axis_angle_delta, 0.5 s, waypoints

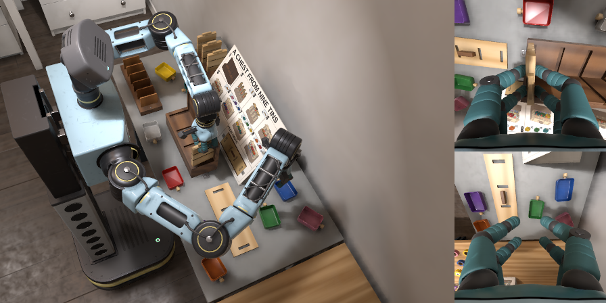R 471 -345 247, 0 0 -100, 100 -2 0, 29, tips 19 -22 131, 19 22 131, -19 22 131, -19 -22 131. L 350 -114 185, -1 -2 -100, -9 100 -1, 5, tips 19 11 130, 19 -10 131, -19 -10 131, -19 12 131. Base. Camera 39 -752 1352, 28 43 -86, 91 -42 8

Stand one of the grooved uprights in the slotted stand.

right position: 0.0 -0.1 0.0; gripper: 2.9; thumb: 0.0 0.0 0.0; index: 0.0 0.0 0.0; middle: 0.0 0.0 0.0; ring: 0.0 0.0 0.0
left position: 0.4 0.3 -0.2; rotation: -0.05 -0.27 -0.96 4.4; gripper: 0.0; thumb: 0.0 -2.1 -1.1; index: 0.0 3.4 -2.3; middle: 0.0 3.3 -2.3; ring: 0.0 -3.4 -2.2
base: 0.0 0.0 0.0
